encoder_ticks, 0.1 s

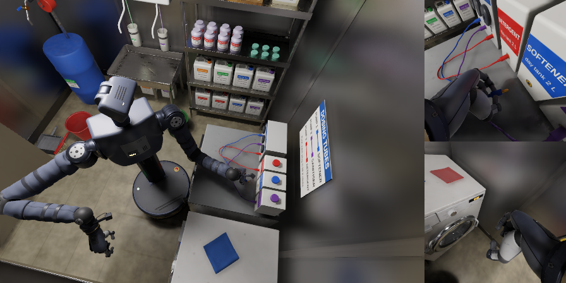R joints 81 83 -94 138 42 -64 93, 437 -288 184, 9 23 -97, 93 -36 0, 17, tips 17 24 106, 17 69 107, 6 44 74, -10 40 66, -22 39 59. L joints 16 9 20 100 -28 -108 110, 467 482 51, 42 8 -91, 66 -71 24, 2, tips 17 -34 106, 18 -57 109, 6 -45 62, -10 -43 56, -22 -43 50. Torso joints 777. Base. Camera 712 51 1303, -41 28 -87, 51 86 4
2965,2997,977,3620,2526,1320,3108,17,17,24,106,17,69,107,6,44,74,-10,40,66,-22,39,59,2234,2146,2277,3181,1729,822,3294,2,17,-34,106,18,-57,109,6,-45,62,-10,-43,56,-22,-43,50,777,0,0,2048

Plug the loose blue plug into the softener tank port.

2965,2997,977,3620,2526,1321,3107,17,17,24,106,17,69,107,6,43,73,-10,40,65,-21,39,59,2286,2137,2285,3101,1712,839,3346,0,19,-46,100,21,-44,101,6,-44,63,-10,-43,56,-22,-43,50,777,0,0,2048
